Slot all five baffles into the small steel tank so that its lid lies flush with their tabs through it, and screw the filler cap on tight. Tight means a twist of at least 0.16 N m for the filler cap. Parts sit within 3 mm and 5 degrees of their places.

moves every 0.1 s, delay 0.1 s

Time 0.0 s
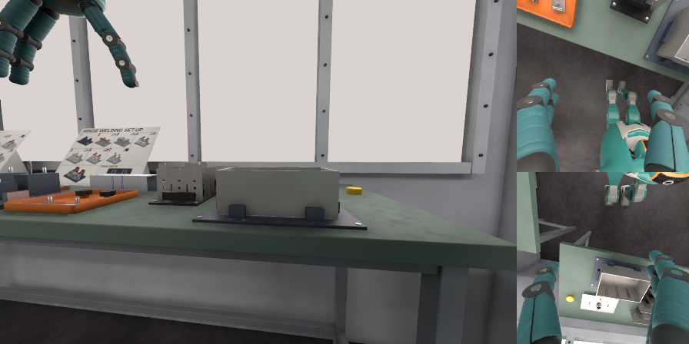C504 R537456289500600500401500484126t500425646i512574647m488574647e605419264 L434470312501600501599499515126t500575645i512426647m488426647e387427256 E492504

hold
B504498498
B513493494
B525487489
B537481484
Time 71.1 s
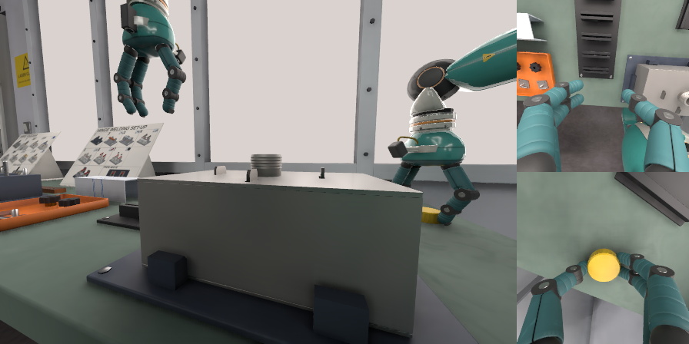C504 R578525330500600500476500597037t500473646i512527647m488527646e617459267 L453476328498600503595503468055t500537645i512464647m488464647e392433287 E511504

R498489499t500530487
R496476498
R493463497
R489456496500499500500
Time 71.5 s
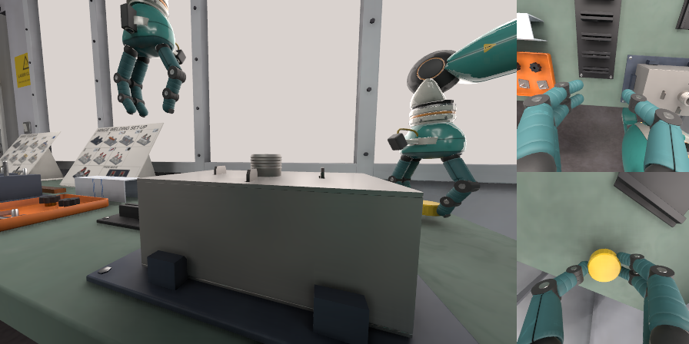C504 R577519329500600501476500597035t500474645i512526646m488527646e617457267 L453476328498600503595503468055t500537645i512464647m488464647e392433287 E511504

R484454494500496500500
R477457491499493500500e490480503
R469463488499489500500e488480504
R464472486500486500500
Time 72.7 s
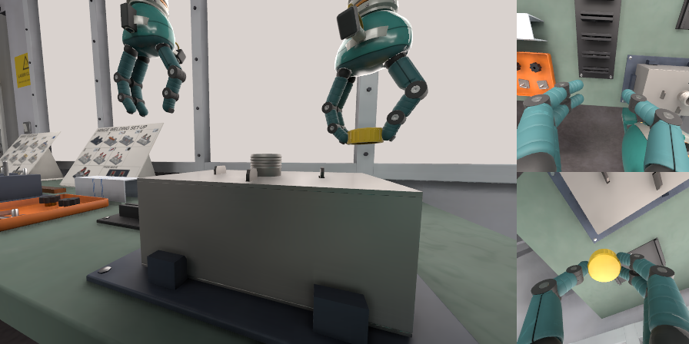C504 R536491312501600501427500569035t500474645i512526646m488527646e600442276 L453476328498600503595503468055t500537645i512464647m488464647e392433287 E511504

R462500484500483501500
R462500484500483500500
R461500484500482500500 L500500500
R461500485500482501500e470496511
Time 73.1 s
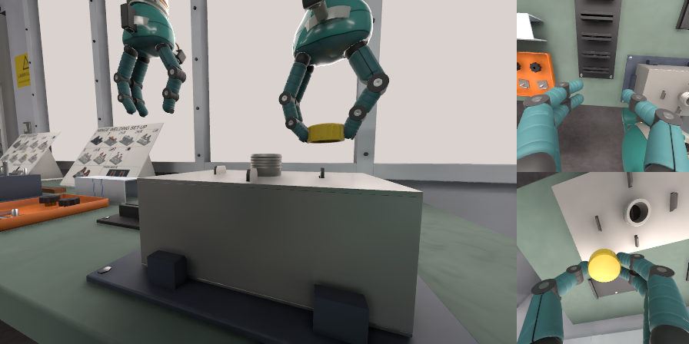C504 R519491305501600500412500547035t500474645i512526646m488527646e589441282 L453476328498600503595503468055t500537645i512464647m488464647e392433287 E511504

R462500485500483501500e469495509
R469503487499486500500
R481509492499491500500
R492509497500496501500
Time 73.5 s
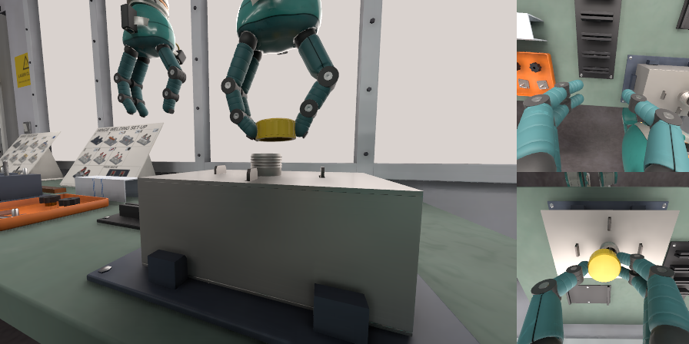C504 R505491299500600500403500525035t500474645i512526646m488527646e577440286 L453476328498600503595503468055t500537645i512464647m488464647e392433287 E511504

R498505499
hold
hold
hold
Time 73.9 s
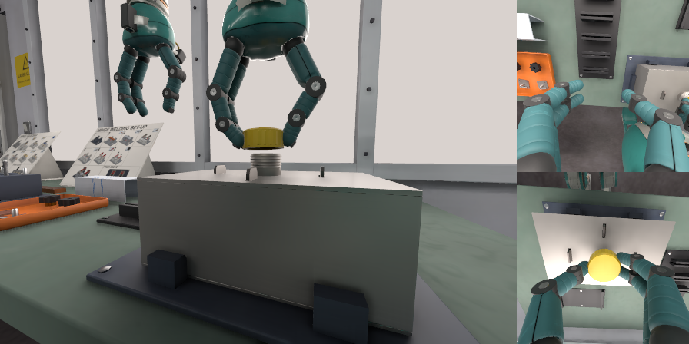C504 R501493297500600500402500520035t500474645i512526646m488527646e575441287 L453476328498600503595503468055t500537645i512464647m488464647e392433287 E511504

R502501501
R503503502501500501500
R503504501
R501504500
R500505500
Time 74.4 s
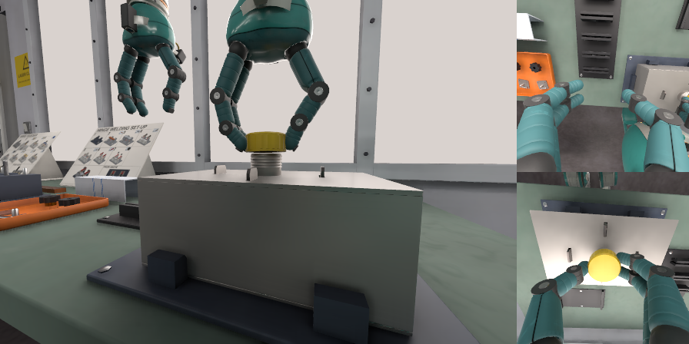C504 R502495297499600501402499519035t500474645i512526646m488527646e576442287 L453476328498600503595503468055t500537645i512464647m488464647e392433287 E511504

R500506500
R500505500
R500504500
R500503500
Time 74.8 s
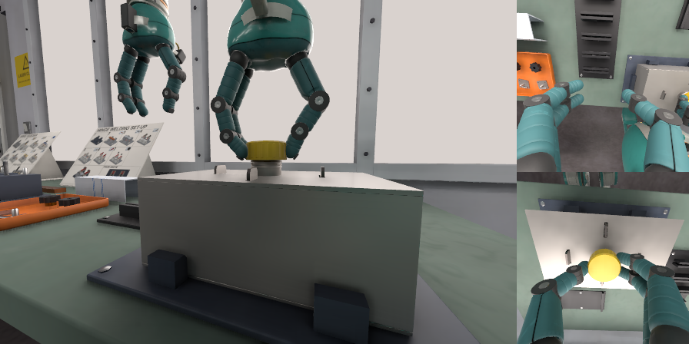C504 R502497298499600501402499520035t500474645i512526646m488527646e577443288 L453476328498600503595503468055t500537645i512464647m488464647e392433287 E511504

hold
hold
R500501500500510500500
R500501500500527500500
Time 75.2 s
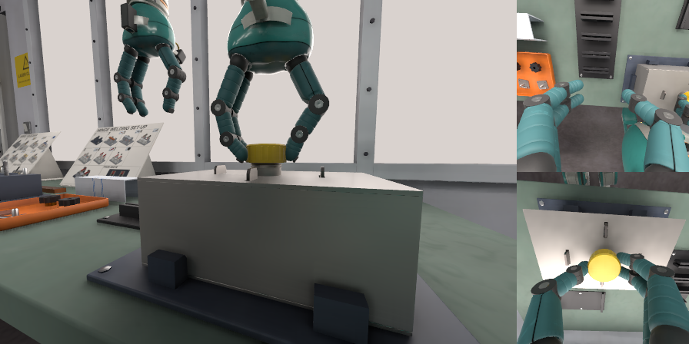C504 R502497298499600501402499520035t500474645i512526646m488527646e577444288 L453476328498600503595503468055t500537645i512464647m488464647e392433287 E511504

R500502499500540500500
R500502500499544501500
R500502500499544501500
R500501500500544500500
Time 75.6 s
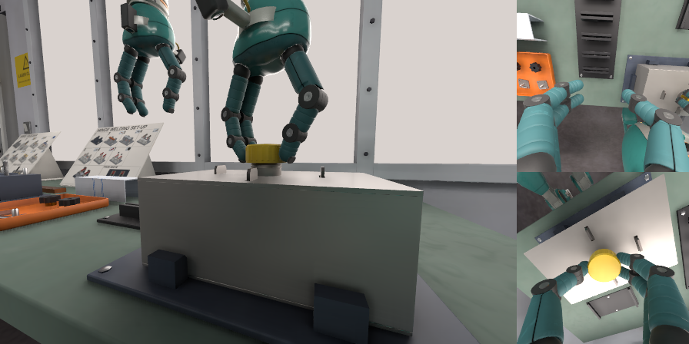C504 R502497297498600501430498572035t500474645i512526646m488527646e577442287 L453476328498600503595503468055t500537645i512464647m488464647e392433287 E511504

R500501500500544500500
R500502500500544500500
R500502500500544501500
R500502500500543501500
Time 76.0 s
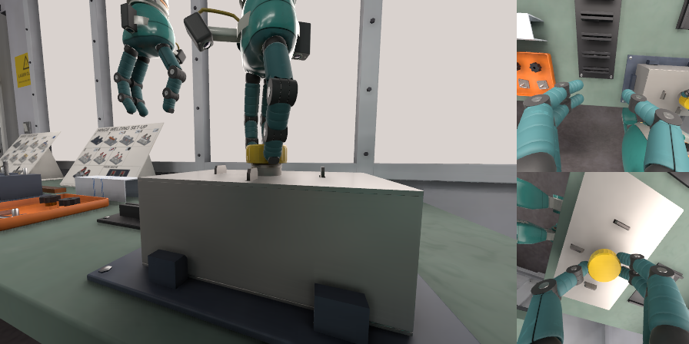C504 R502498297499600501490499599035t500474645i512526646m488527646e576438286 L453476328498600503595503468055t500537645i512464647m488464647e392433287 E511504

R500502500499543500500
R500502500499544500500
R500502500500544501500
R501501500500544501500
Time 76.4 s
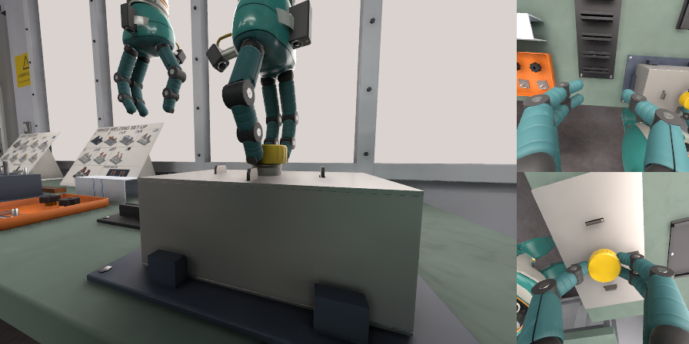C504 R501498297499600501553500585035t500474645i512526646m488527646e575435284 L453476328498600503595503468055t500537645i512464647m488464647e392433287 E511504

R501502500499543501500
R500502501499543500500
R500502501500544500500
R500502500500544501500
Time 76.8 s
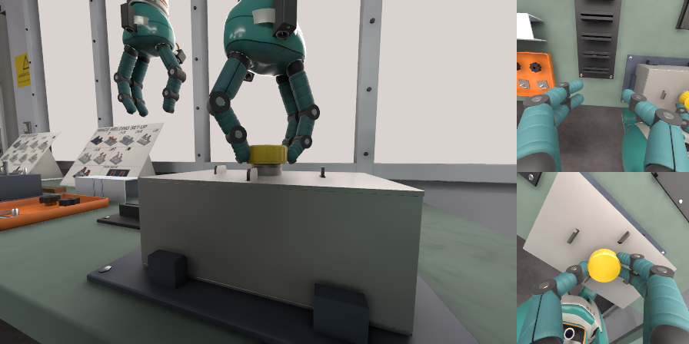C504 R501498298499600501594500534035t500474645i512526646m488527646e575431283 L453476328498600503595503468055t500537645i512464647m488464647e392433287 E511504

R501501500500544501500
R501501500500543501500
R500502500500543501500
R501502500500544501500
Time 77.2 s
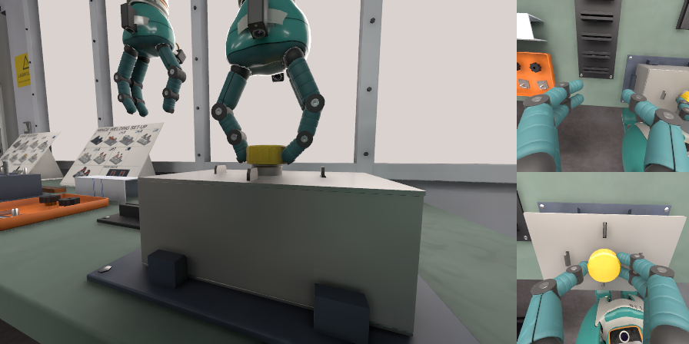C504 R501498298499600501595501469035t500474645i512526646m488527646e574427280 L453476328498600503595503468055t500537645i512464647m488464647e392433287 E511504

R501501500500544501500
R501501500500544501500
R500502500500543501500
R500502500500543501500
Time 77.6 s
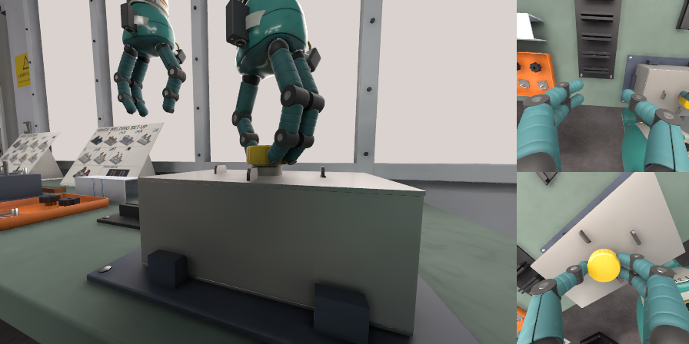C504 R502498298499600501562501421035t500474645i512526646m488526646e572423278 L453476328498600503595503468055t500537645i512464647m488464647e392433287 E511504

R501501500500543501500
R501501500500544501500
R500502500500544500500
R500502500500543500500
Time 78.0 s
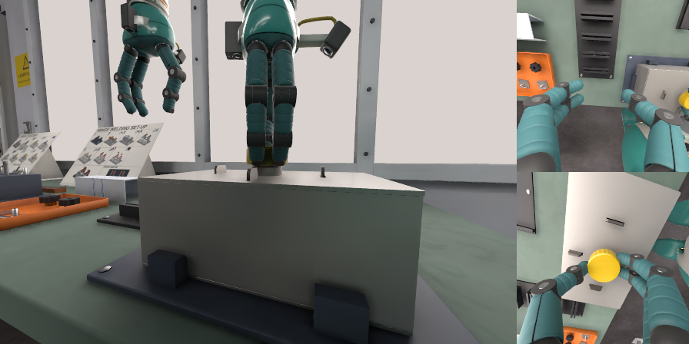C504 R502498298499600500500500400035t500474645i512526646m488526646e570419275 L453476328498600503595503468055t500537645i512464647m488464647e392433287 E511504

R500501500501543501500
R500501499501544501500
R500501499500544500500
R500501500500543500500
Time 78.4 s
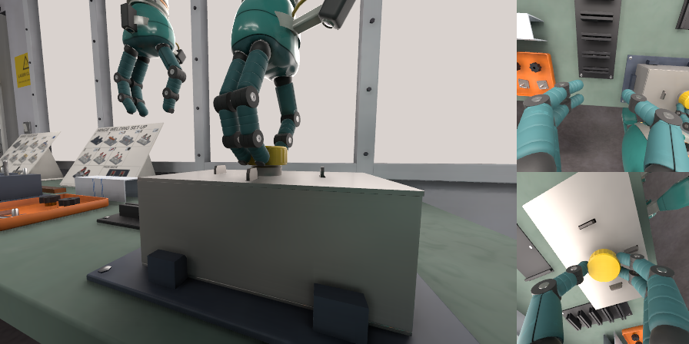C504 R502498298498600501438500421035t500474645i512526646m488526646e567414271 L453476328498600503595503468055t500537645i512464647m488464647e392433287 E511504

R500502499500543500500
R500501499500544500500
R500501499500544500500
R500502499500543500500
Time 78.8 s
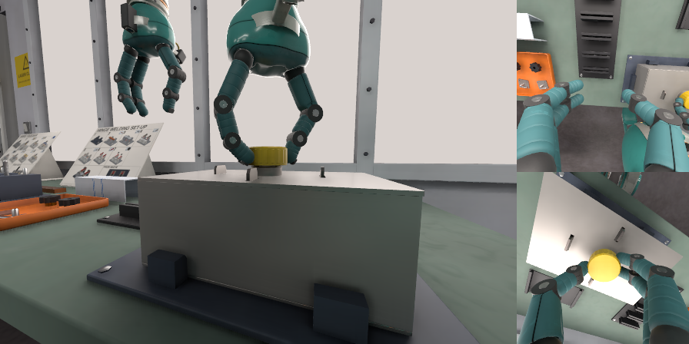C504 R502498298499600501401499484035t500474645i512526646m488527646e563409266 L453476328498600503595503468055t500537645i512464647m488464647e392433287 E511504

R500502500500539501500
R500501500500523500500
R500501500500508500500
R500502500500501500500
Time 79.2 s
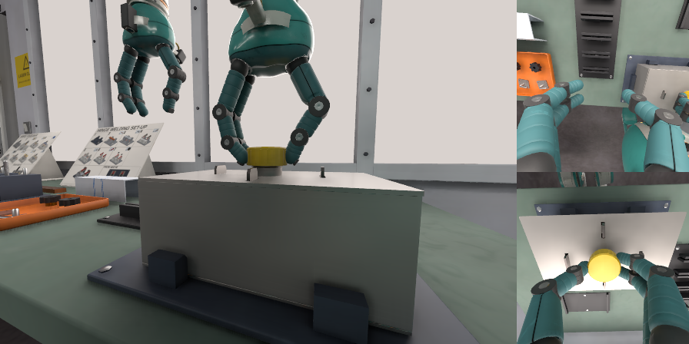C504 R502498298499600501404499529035t500474645i512526646m488527646e559406263 L453476328498600503595503468055t500537645i512464647m488464647e392433287 E511504

hold
R500500500500500500500t500521493i500482495m500482495
Rt500506499i500494499m500495499
R500500500500499500500t500499500i500501500m500501500e505504505
Rt500498500i500502500m500502500e505505505
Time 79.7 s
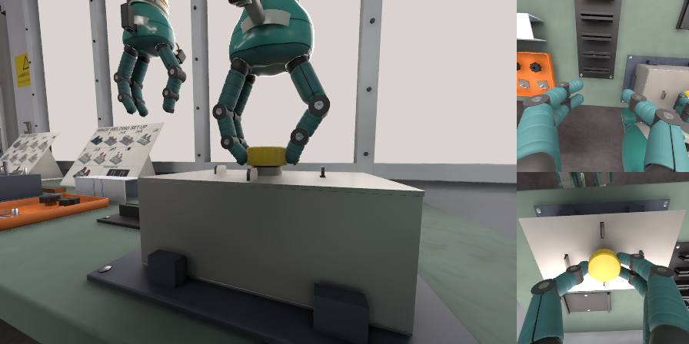C504 R502498298499600501405498531036t500474645i512526646m488527646e560405263 L453476328498600503595503468055t500537645i512464647m488464647e392433287 E511504

R500500500500494500500t500497500i500503500m500503500
R500500500500475499500t500496500i500504500m500504500
R500500501500456499500t500495500i500505500m500505500e519520520
R500500501500448500500i500503500e526531528
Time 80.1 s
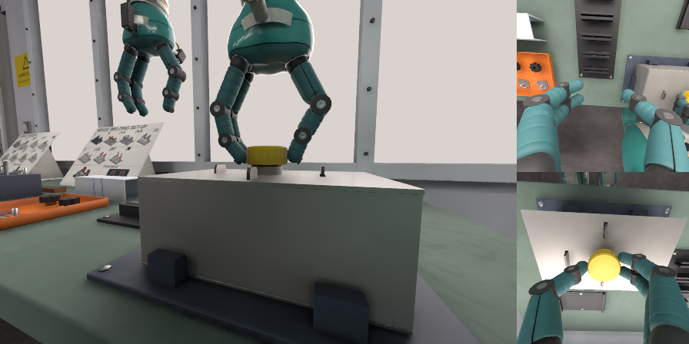C504 R502498297499600501401499514043t500470645i512530647m488530647e562408266 L453476328498600503595503468055t500537645i512464647m488464647e392433287 E511504

R500501502500447500500m500501500e524535528
R500501501500448499500e517531522
R499500501500448499500
R499500500500447499500
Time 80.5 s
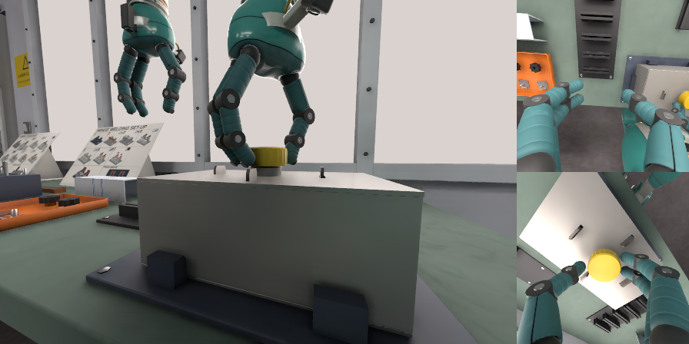C504 R502498298499600501416499446050t500466645i512533647m488533646e572422277 L453476328498600503595503468055t500537645i512464647m488464647e392433287 E511504

R499500500501447499500
R500500500501447500500
R500500500500447500500
R499501500500447499500
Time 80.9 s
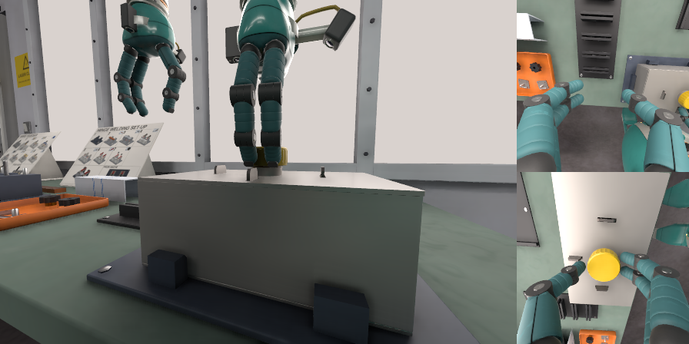C504 R502498298499600501490501400049t500466645i512533647m488533647e575429281 L453476328498600503595503468055t500537645i512464647m488464647e392433287 E511504

R499501500500447499500e500511506
R499500499500447499500
R499500499500447499500
R499501499500447499500
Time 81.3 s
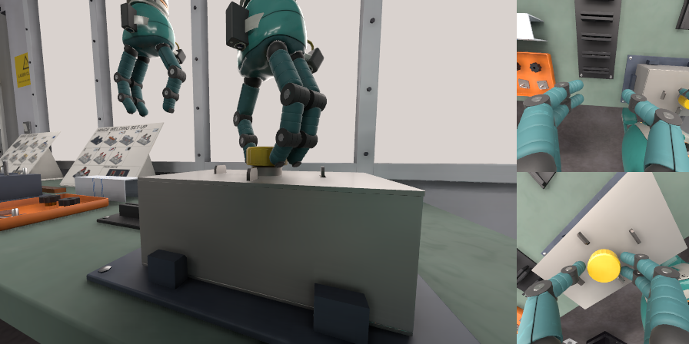C504 R502498298499600501557501418049t500466645i512533647m488533647e576435284 L453476328498600503595503468055t500537645i512464647m488464647e392433287 E511504

R500500500500447500500
R500500499500447500500
R500500499501447500500e501508503
R500500499501447499500e499502501
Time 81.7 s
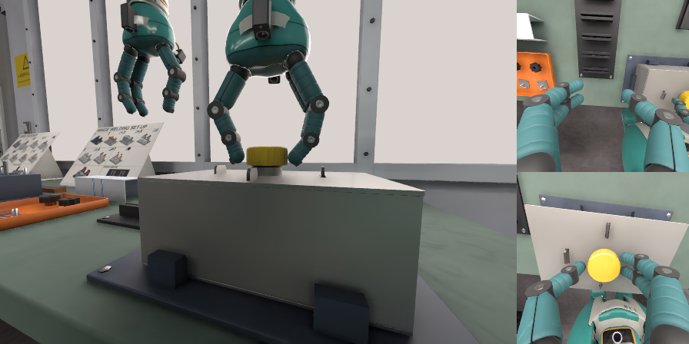C504 R501498298499600500600501495049t500466645i512533647m488533647e576442287 L453476328498600503595503468055t500537645i512464647m488464647e392433287 E511504

R500500500500447499500
R500501500500447499500
R501501500500447500500e502510503
R501500499500447500500
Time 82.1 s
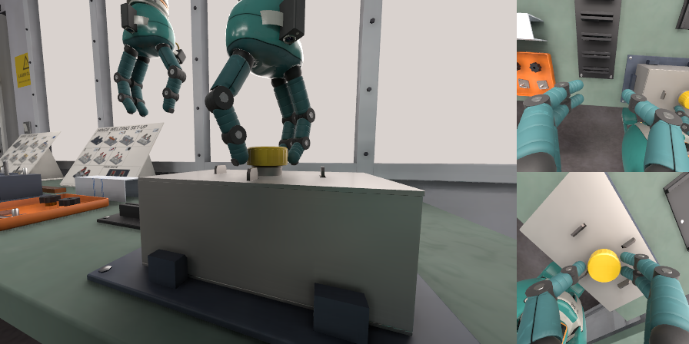C504 R501498298499600501579500561049t500466645i512533647m488533647e576445289 L453476328498600503595503468055t500537645i512464647m488464647e392433287 E511504

R501500499500447499500
R500500499500447499500
R500500500500447500500
R501500501501447500500
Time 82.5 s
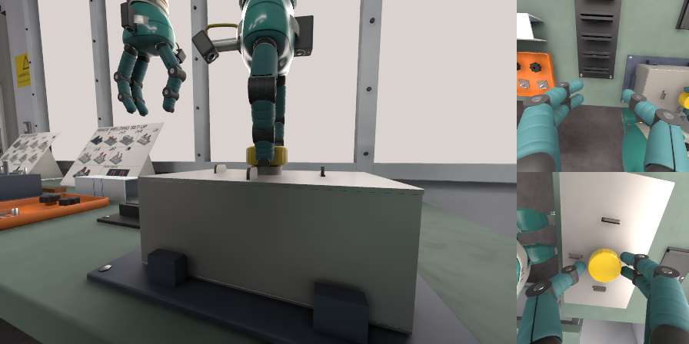C504 R502498297499600501500499600049t500466645i512533647m488533647e576450290 L453476328498600503595503468055t500537645i512464647m488464647e392433287 E511504

R501501500501447499500e499507502
R500500500500447499500
R500500500500447499500
R500500501500447499500
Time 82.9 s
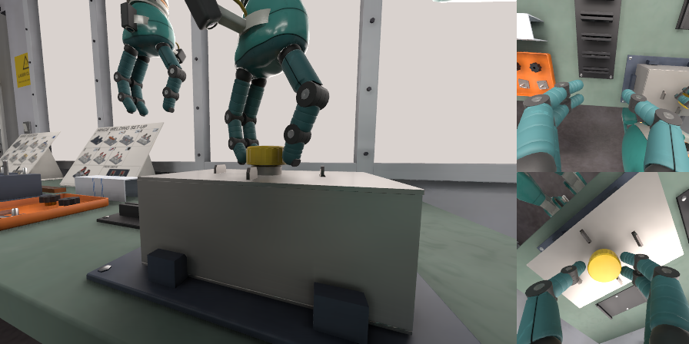C504 R502498297499600501428498569049t500466645i512533647m488533647e576454291 L453476328498600503595503468055t500537645i512464647m488464647e392433287 E511504

R500500501500452499500
R500500500500471500500
R500500500500490500500
hold
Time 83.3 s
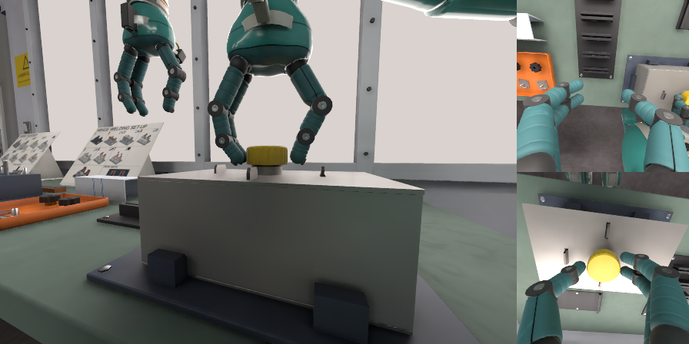C504 R502498298499600501401499511049t500466645i512533647m488533647e575458292 L453476328498600503595503468055t500537645i512464647m488464647e392433287 E511504

hold
Rt500505500i500495500m500495500
R500500500500501500500
Ri500495500m500495500
Rt500505500i500495500m500495500
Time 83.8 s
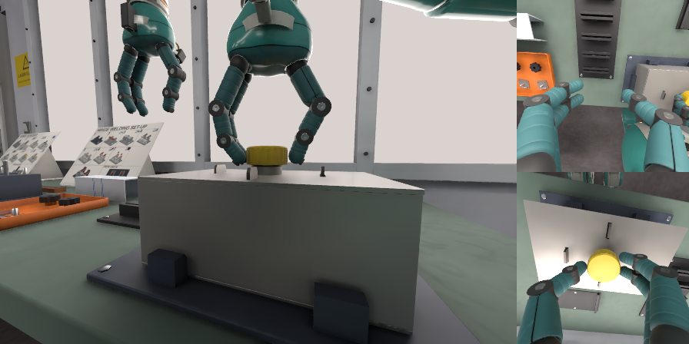C504 R502498298499600501401499511044t500469645i512530647m488530647e575458292 L453476328498600503595503468055t500537645i512464647m488464647e392433287 E511504

Rt500499500i500495500m500499500
R500501500t500506499i500495499m500495499
R500502500500505500500t500518494i500487496m500487496
R500503499500521500500t500529489i500479493m500478493
R500503499500536500500t500531487i500477492m500477492
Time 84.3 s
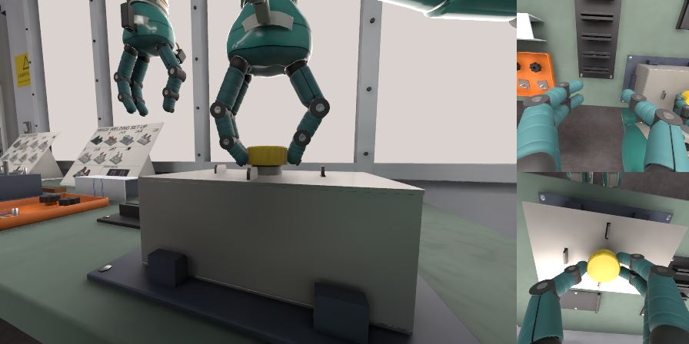C504 R502498298499600501401499514038t500471645i512526647m488527646e575458292 L453476328498600503595503468055t500537645i512464647m488464647e392433287 E511504

R500502499500542501500i500477492m500476492
R500502500500544501500
R500501500499544500500
R500501500499544500500
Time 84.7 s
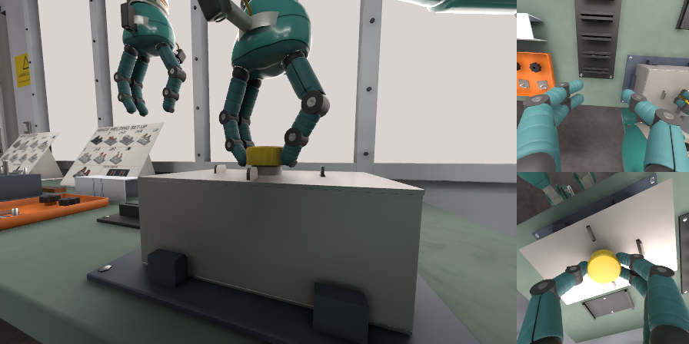C504 R502498297499600501420498560036t500473644i512526646m488527646e576456292 L453476328498600503595503468055t500537645i512464647m488464647e392433287 E511504

R500502500500544501500
R500502500500544501500
R500502500500544500500
R500502500499544500500
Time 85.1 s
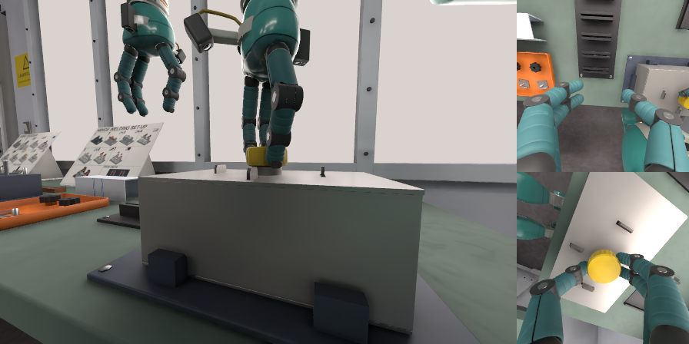C504 R502499297499600501475498597036t500473644i512526646m488527646e576453291 L453476328498600503595503468055t500537645i512464647m488464647e392433287 E511504

R500502500499544501500
R500502500500543501500
R500502500500543500500
R500502500499544500500
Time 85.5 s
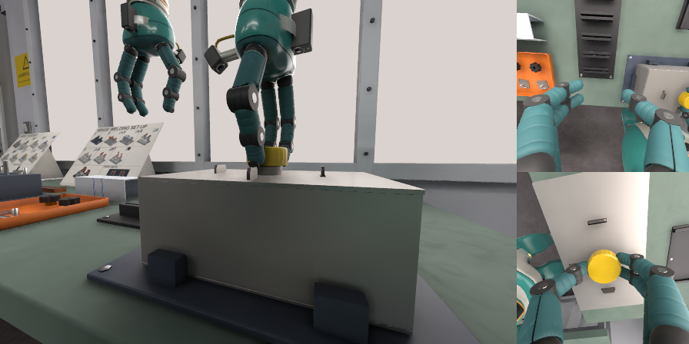C504 R501499298499600501547500588036t500473644i512526646m488527646e576451290 L453476328498600503595503468055t500537645i512464647m488464647e392433287 E511504

R500501500499544501500
R500502500500544501500
R500502500500544501500
R500502500500543501500
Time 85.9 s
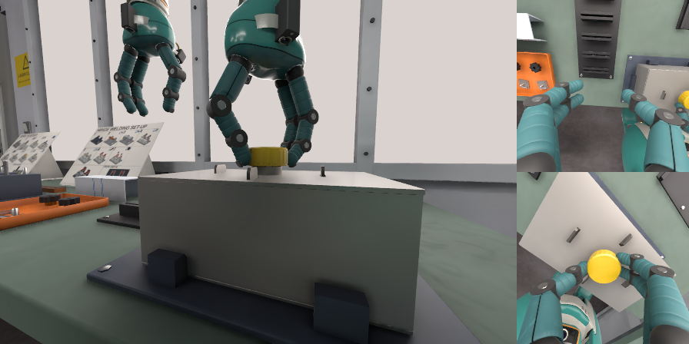C504 R501499298499600501592501540036t500473644i512526646m488527646e576448289 L453476328498600503595503468055t500537645i512464647m488464647e392433287 E511504

R500501500499543501500
R500502500499544501500
R500502500500544501500
R500501500500543501500
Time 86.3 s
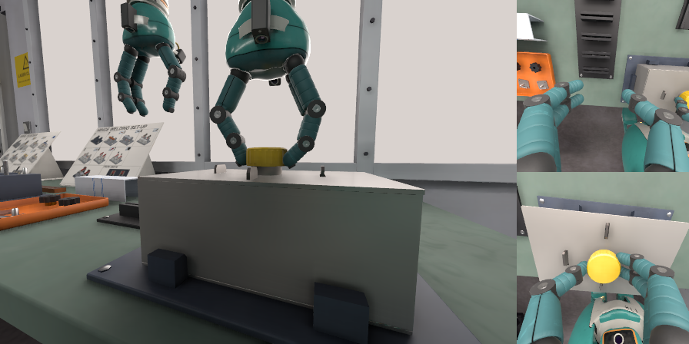C504 R501499298499600501597501475036t500473644i512526646m488527646e576444288 L453476328498600503595503468055t500537645i512464647m488464647e392433287 E511504

R500501500500543501500
R500502500500544501500
R500502500500544501500
R500502500500543501500
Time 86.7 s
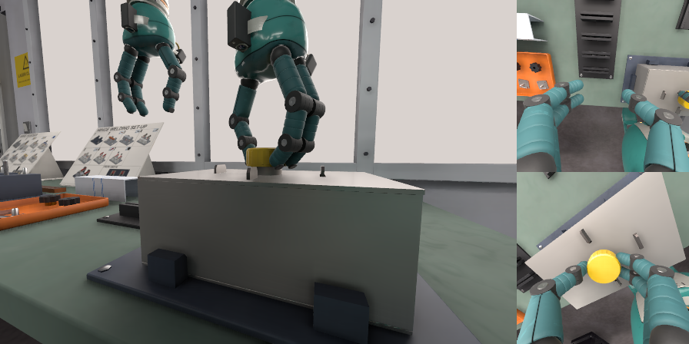C504 R502499298499600501561501421036t500473644i512526646m488527646e576441287 L453476328498600503595503468055t500537645i512464647m488464647e392433287 E511504

R500502500500543501500
R500501500500544501500
R500501500500544501500
R500502500501543500500
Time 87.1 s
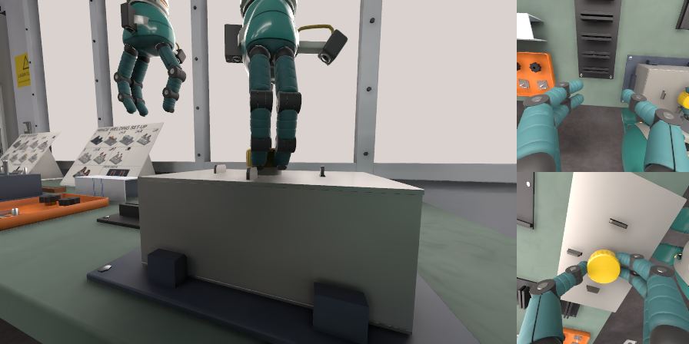C504 R502499298499600500499500400036t500473644i512526646m488527646e576438286 L453476328498600503595503468055t500537645i512464647m488464647e392433287 E511504

R500502500501543500500
R500502500500544500500
R500502500500544501500
R500502500500543501500
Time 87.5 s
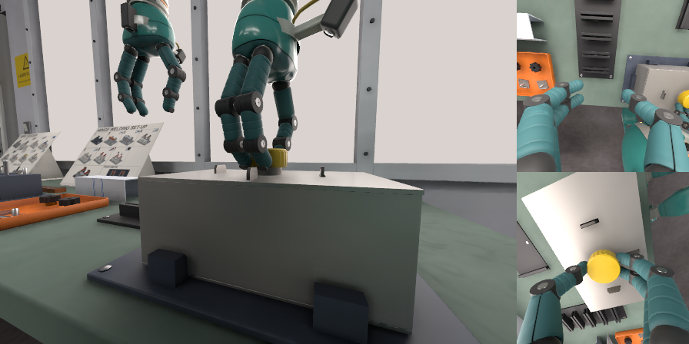C504 R502499298499600501445500417036t500473644i512526646m488527646e575433284 L453476328498600503595503468055t500537645i512464647m488464647e392433287 E511504

R500502500500541500500
R500502500500534500500
R500501500500527500500
R500502501500524500500
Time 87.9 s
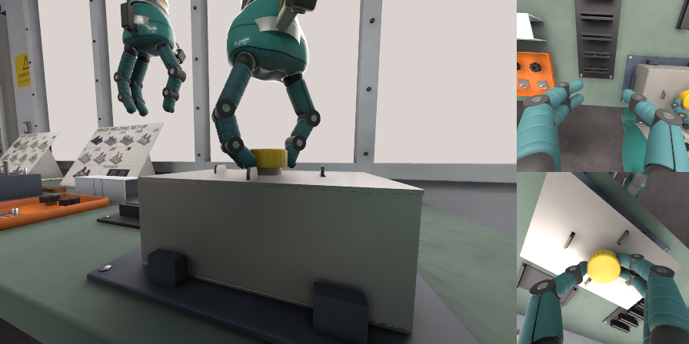C504 R502499298499600501405499470036t500473644i512526646m488527646e575429282 L453476328498600503595503468055t500537645i512464647m488464647e392433287 E511504

R500502501500521500500
R500501501500512500500
hold
hold
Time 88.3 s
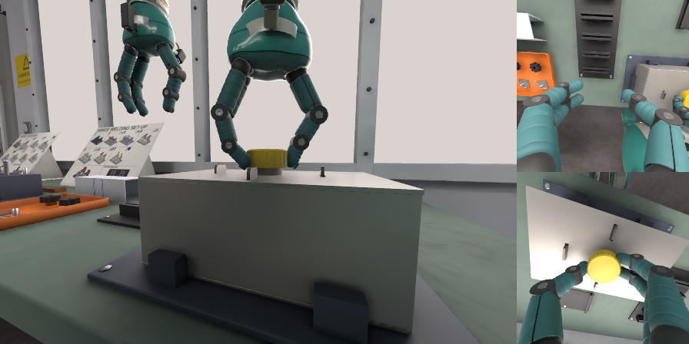C504 R502499298499600501400499498036t500473644i512526646m488527646e574427281 L453476328498600503595503468055t500537645i512464647m488464647e392433287 E511504

R500500500t500521493i500483495m500483495
Rt500506498i500495499m500495499
R500500501t500499500i500501500m500501500
R500499501t500498500i500502500m500502500
R500492501t500497500i500503500m500503500
R501482500t500496500i500505500m500504500
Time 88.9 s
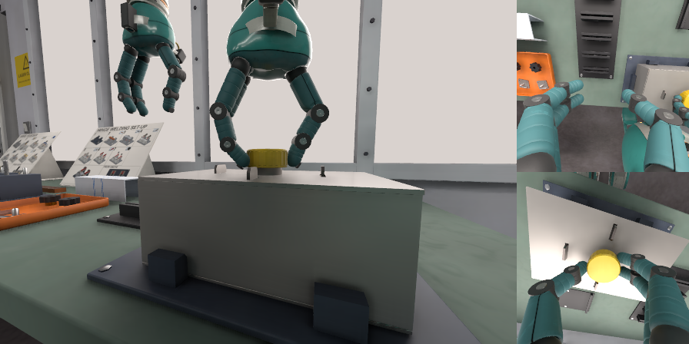C504 R502499298499600500400499498041t500470645i512528646m488529646e574427280 L453476328498600503595503468055t500537645i512464647m488464647e392433287 E511504

R505469499500496500500t500486500i500515500m500513500
R509462499500490500500t500484501i500518500m500515501
R514467498500486500500i500513500
R517477498500483499500
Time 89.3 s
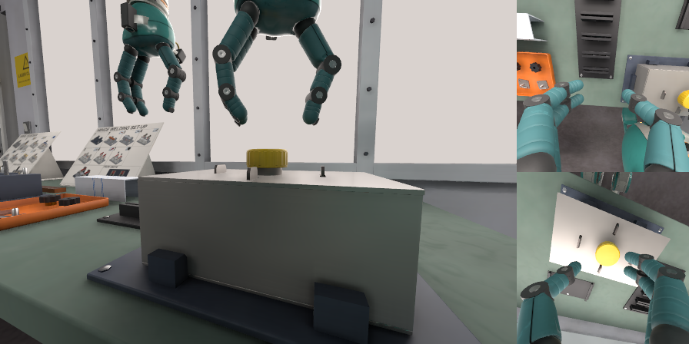C504 R505485297498600501401498488067t500457645i512542647m488541647e577424277 L453476328498600503595503468055t500537645i512464647m488464647e392433287 E511504

R518484498500482499500t500498500
R518488498499482500500
R516491498499483500500
R514493498500486499500
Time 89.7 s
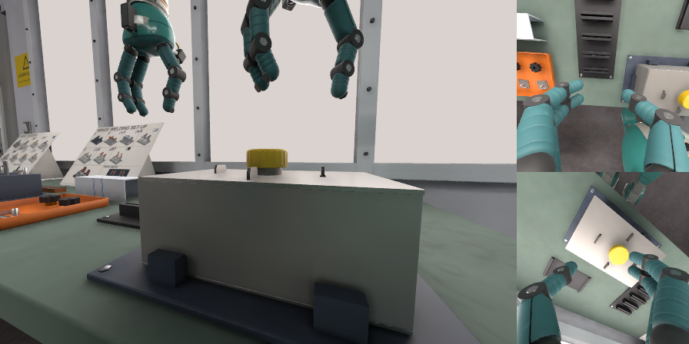C504 R513478296498600500407499462074t500454646i512545646m488545647e584423274 L453476328498600503595503468055t500537645i512464647m488464647e392433287 E511504

R508496499500492499500
hold
hold
hold
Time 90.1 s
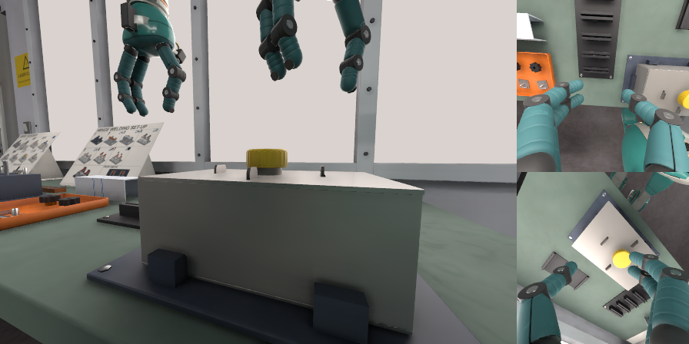C504 R516477296499600500412499453074t500454646i512545646m488545647e587424273 L453476328498600503595503468055t500537645i512464647m488464647e392433287 E511504

hold
hold
hold
hold
